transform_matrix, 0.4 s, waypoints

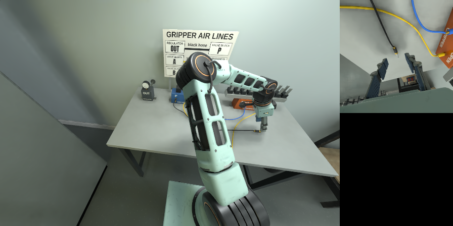R 462 -316 83, 1 -46 -89, 100 -1 2, 60. Base. Camera -2 146 607, 67 10 -74, 14 -99 0
matrix: 0.016 1.000 0.014 0.462 0.887 -0.008 -0.462 -0.316 -0.462 0.020 -0.887 0.083; gripper: 0.060
base: 0.000 0.000 0.000

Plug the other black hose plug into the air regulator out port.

matrix: -0.034 0.998 0.048 0.462 0.887 0.052 -0.459 -0.327 -0.461 0.027 -0.887 0.023; gripper: 0.042
